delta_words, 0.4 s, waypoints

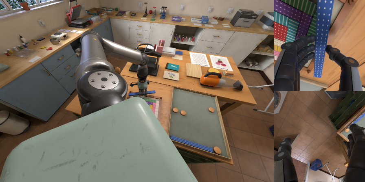R 462 285 -247, 0 100 0, -44 0 90, 126, tips 0 -75 145, 23 74 147, 0 74 147, -23 74 147. L 44 654 494, 3 100 -3, -12 4 99, 21, tips 0 22 145, 23 -16 147, 0 -17 147, -23 -16 147. Base. Head 64 52. Camera 727, 0 79 62, 100 0 0

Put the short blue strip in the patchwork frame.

R right 0 tipaway 0 L left 41 up 3 near 32 ccw 24 tipright 1 close 15t500489496i500506498m500504499r500506498 B500500500 E500500
